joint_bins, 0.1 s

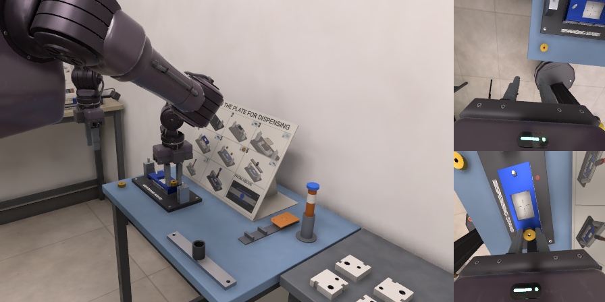R joints 57 12 -68 56 -80 -34 67, 532 -63 59, 0 0 -100, 84 -54 0, 24. L joints 103 37 -127 102 -59 4 128, 466 192 152, 0 0 -100, -41 -91 0, 40. Torso joints 889. Base. Camera -319 -656 565, 84 41 -36, 45 -89 4

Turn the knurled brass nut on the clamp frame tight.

124 127 137 127 126 120 169 0 128 128 128 128 128 128 128 93 128 128 128 128
